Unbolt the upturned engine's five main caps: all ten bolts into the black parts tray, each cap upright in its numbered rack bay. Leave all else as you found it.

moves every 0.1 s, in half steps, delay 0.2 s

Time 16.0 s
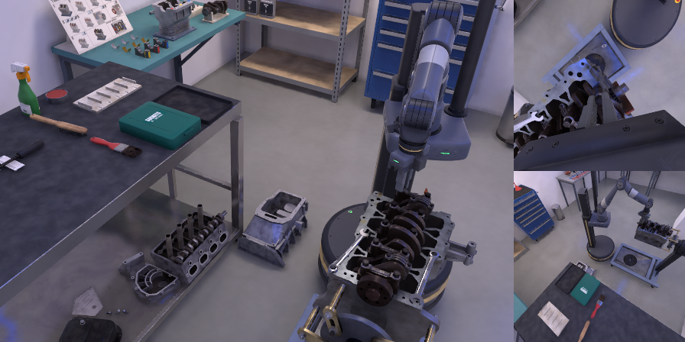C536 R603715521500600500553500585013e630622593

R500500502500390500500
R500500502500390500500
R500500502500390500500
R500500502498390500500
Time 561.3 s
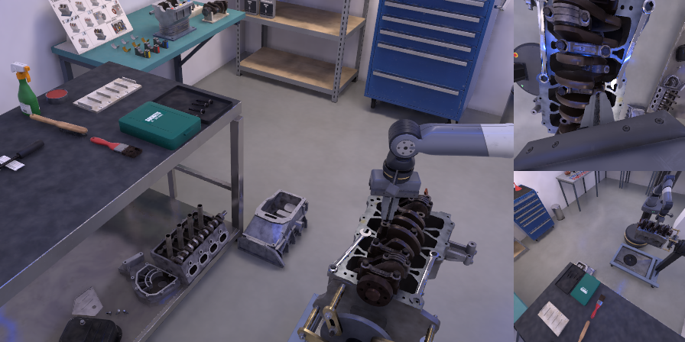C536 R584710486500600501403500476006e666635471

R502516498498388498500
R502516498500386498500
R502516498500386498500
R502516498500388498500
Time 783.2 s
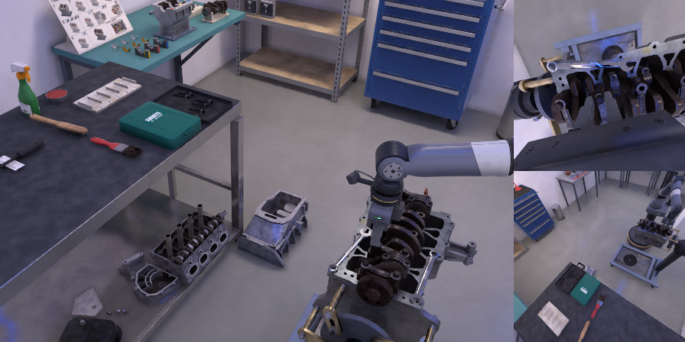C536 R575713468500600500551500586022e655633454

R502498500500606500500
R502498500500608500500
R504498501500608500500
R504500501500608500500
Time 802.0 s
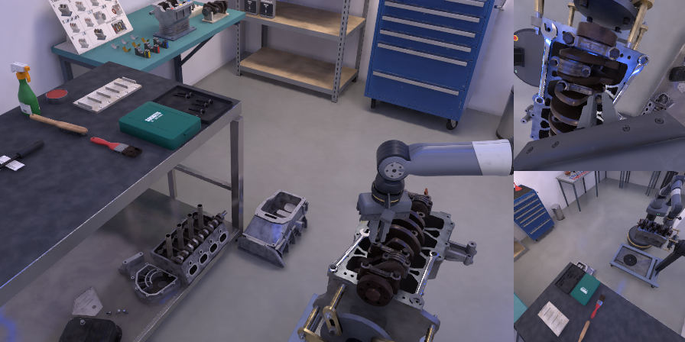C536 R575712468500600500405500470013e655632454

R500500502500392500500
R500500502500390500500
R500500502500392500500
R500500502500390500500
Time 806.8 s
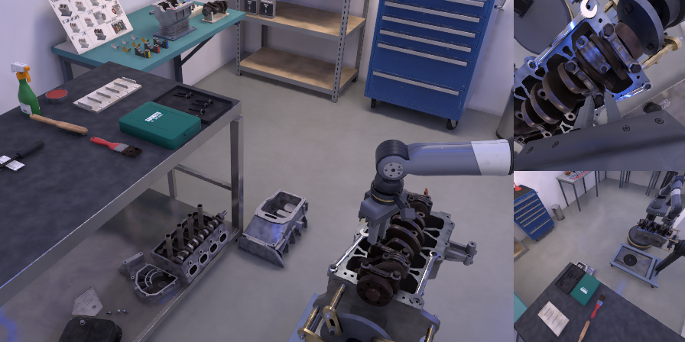C536 R575713468501600500411501455022e655633454

R504498501500608502500
R504498503500608500500
R504498501500606500500
R502498500500598500500
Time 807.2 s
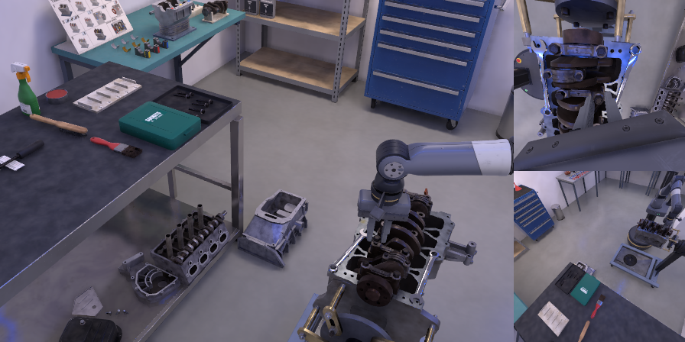C536 R575712468500600500410500543022e655633454

R502498500500562500500
R504498501500524500500
hold
R502498500500500502478
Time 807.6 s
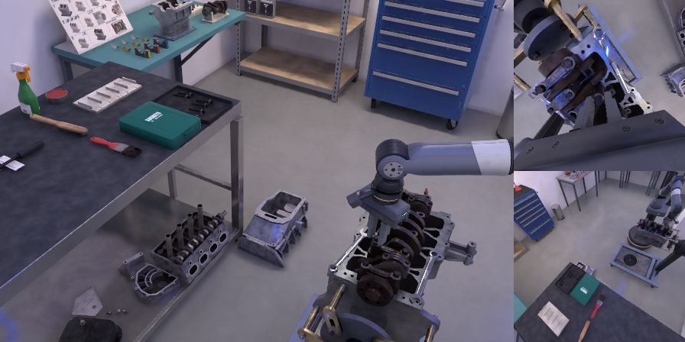C536 R575712468501600500440501580022e655633455

R502498500
hold
hold
hold
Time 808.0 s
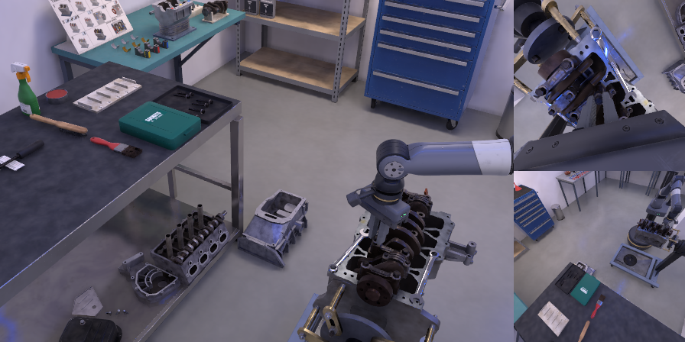C536 R575712468500600500440500580013e656632454

hold
R502498502502454500500
R502498502502410500500
R502498502500392500500
R502498502500392500500
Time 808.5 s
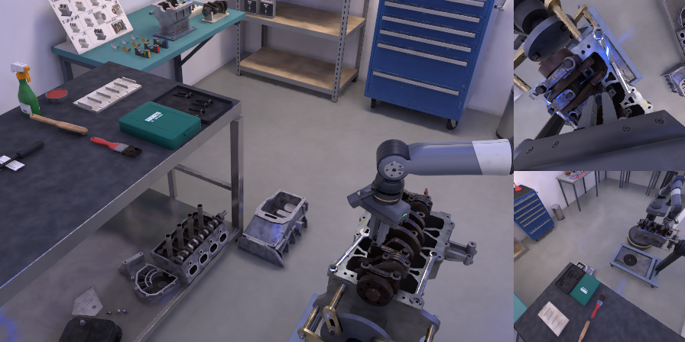C536 R575712468500600500417500556013e656632454

R502498502500390500500
R502496502500390500500
R500496502500390500500
R500496502500392500500
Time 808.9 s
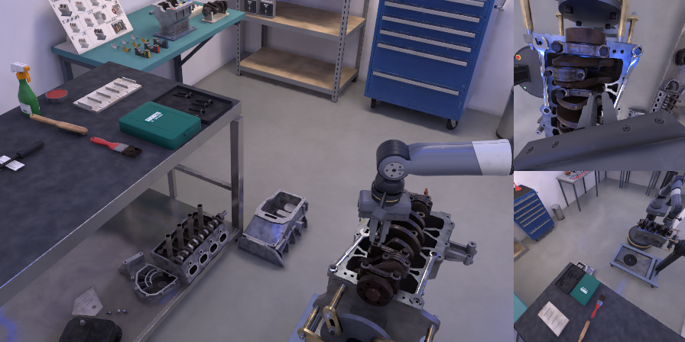C536 R575712468500600500401500489013e656632454

R500498502500390500500
R500498502500390500500
R500498502500392500500
R500498502500390500500
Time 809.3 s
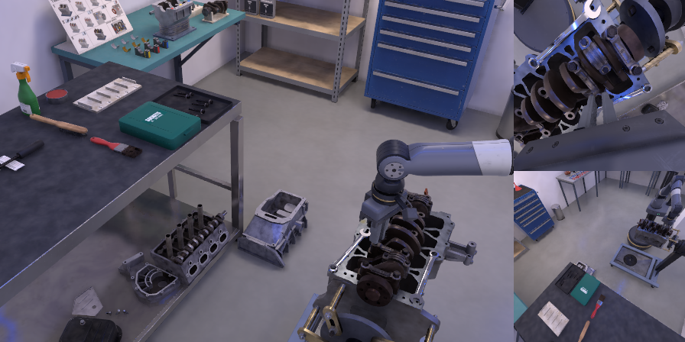C536 R575712468501600500439501421013e655632454

R500498502500392500500
R500498502498392500500
R500498502498390500500
R500498502500392502500
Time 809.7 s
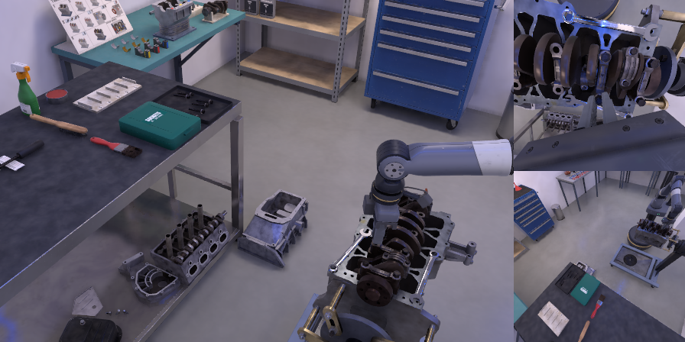C536 R575712468501600500515500401013e655633454

R500498502500392502500
R500498500500390502500
R500496500500392502500
R500496500498392500500
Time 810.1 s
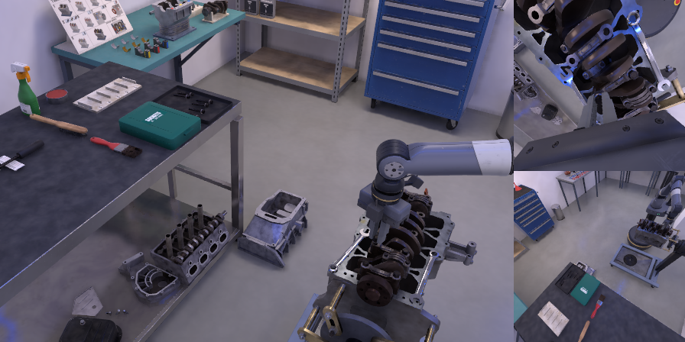C536 R575712468501600500587500450013e655632454

R500496500498392500500
R502496500500392502500
R502496500500392502500
R502498500500392500500
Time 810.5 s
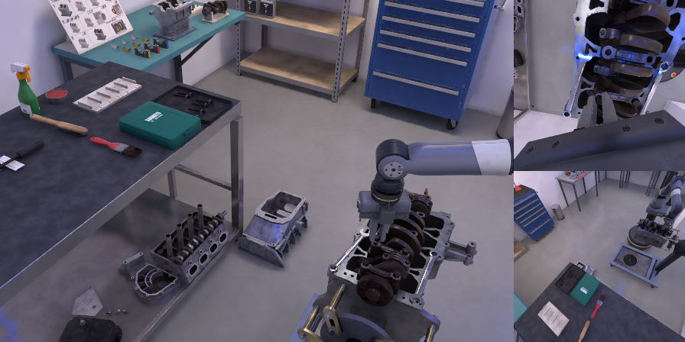C536 R575712468501600500598499519013e656632454

R502498500500394500500
R502498500498400500500
R502498500498436500500
R502498500500476500500
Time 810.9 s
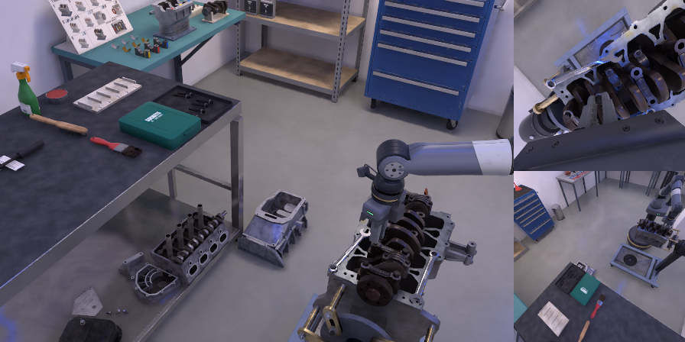C536 R575712468500600501555499583013e656632454

hold
hold
R502498500500502500514
R502498500500500500509
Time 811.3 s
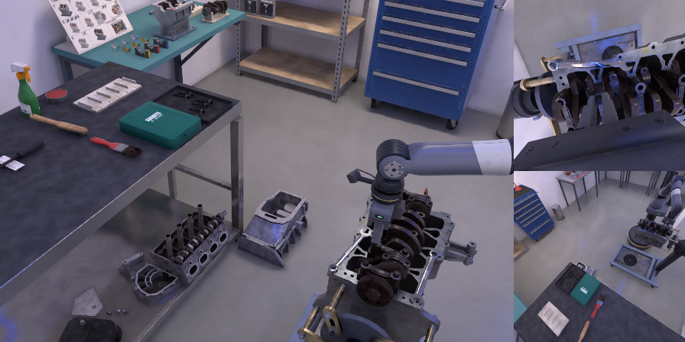C536 R575712468500600500538500593013e655632454

hold
hold
hold
hold
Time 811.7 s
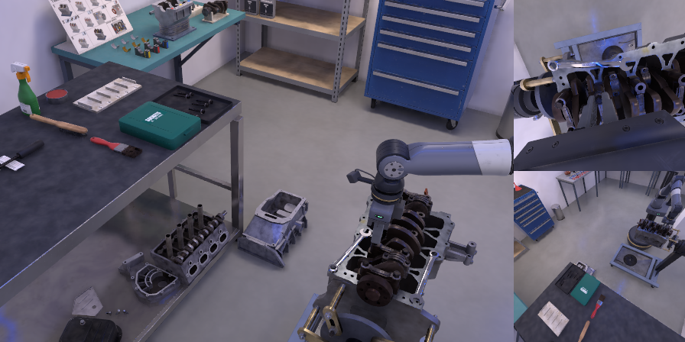C536 R575712468500600500538500593020e655632454

R504498501500508500500
R504498501500546502500
R502498500500586502500
R502498500500604500500
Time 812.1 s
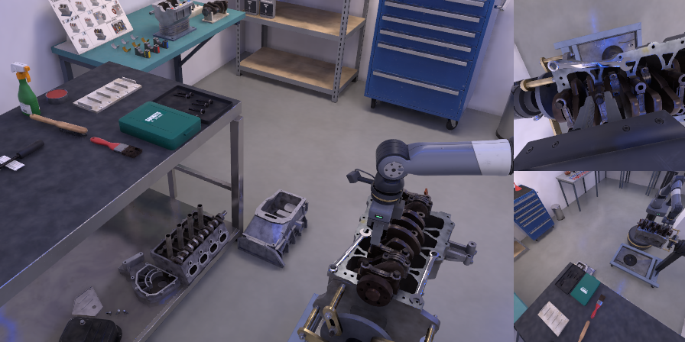C536 R575712468500600500550500586022e656632454

R504498501500608500500
R504498501500606500500
R504498501500608500500
R502498502500608500500
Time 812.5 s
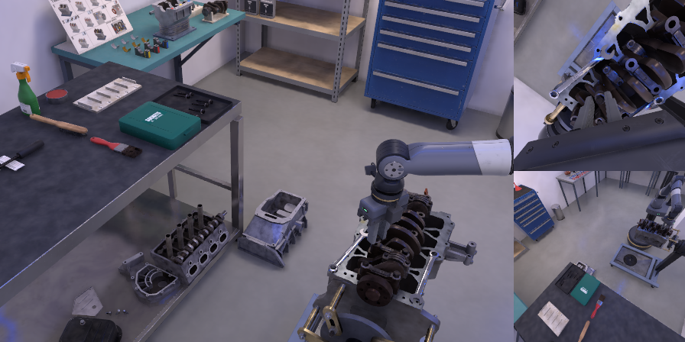C536 R575712468500600500597500525022e656632454

R502498502500608500500
R502498500500606500500
R502498500500606500500
R502498500500608500500
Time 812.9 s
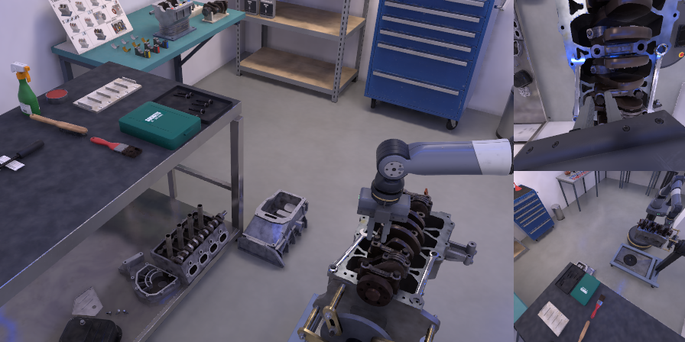C536 R575712468500600500585500447022e655632454

R504498501500606500500
R504498501500608500500
R502498500500608500500
R502498500500608500500
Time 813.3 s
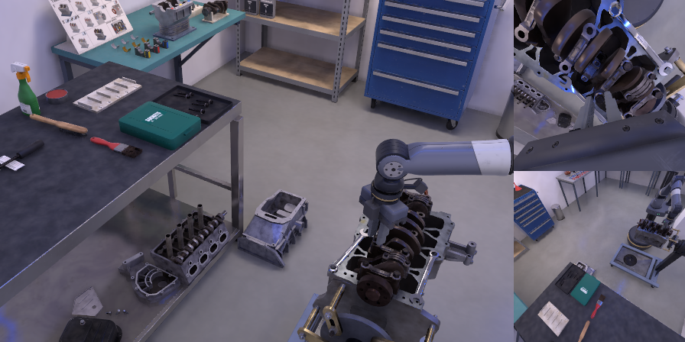C536 R575712468501600500521500402022e655632454

R502498500500606500500
R504498501502608500500
R504498501502608500500
R502498500500610502500
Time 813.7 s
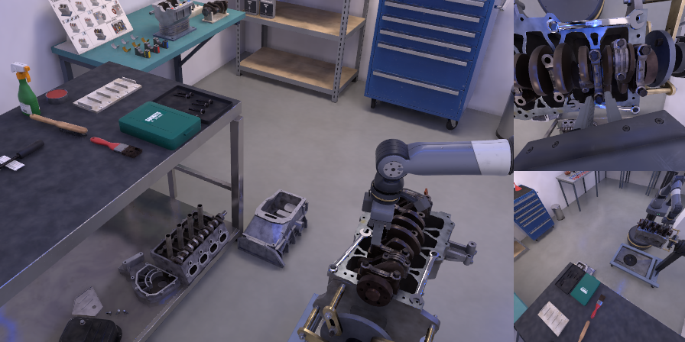C536 R575712468501600500453500412022e655633454

R502498500500608502500
R504498501500608500500
R504498501500608500500
R502498500500606500500
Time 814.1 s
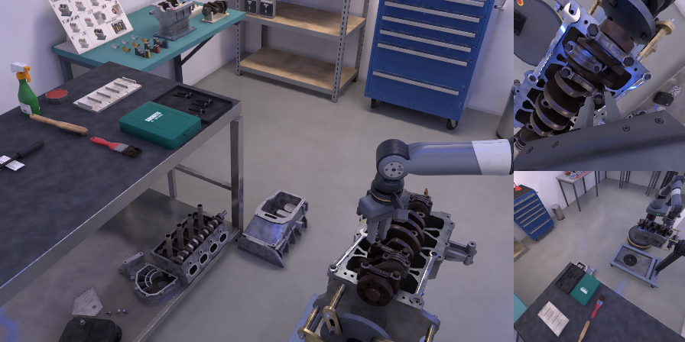C536 R575712468500600500404500474022e655632454

R502498500500608500500
R502498500500608500500
R504498501502600502500
R504498501502562502500
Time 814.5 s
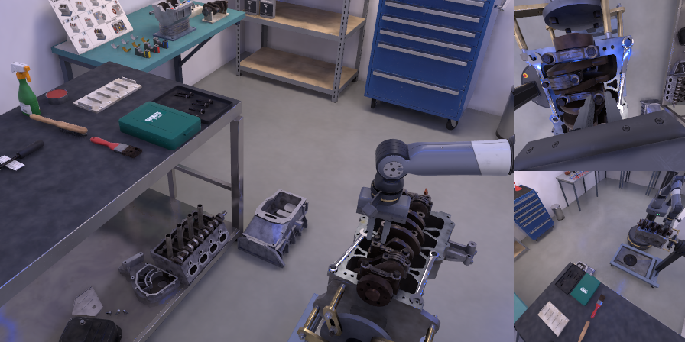C536 R575712468501600500414501551022e655633454

R502496500500522500500
R502498500
R504498501500500500478
R504498501
